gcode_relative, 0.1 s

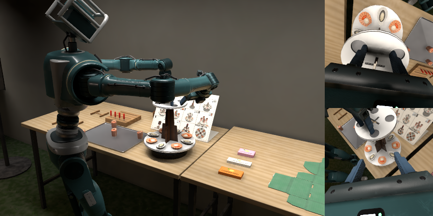R 521 -200 1110, 0 76 -65, 100 0 0, 75. L 484 -19 1055, 6 4 -100, -61 79 0, 58. Base. Camera -198 -1381 1543, 41 85 -32, 90 -44 0

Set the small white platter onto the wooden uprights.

T2 G91 G1 X0.1 Y-0.5 Z-2.0 A0.0 B0.0 C0.0 S48.0
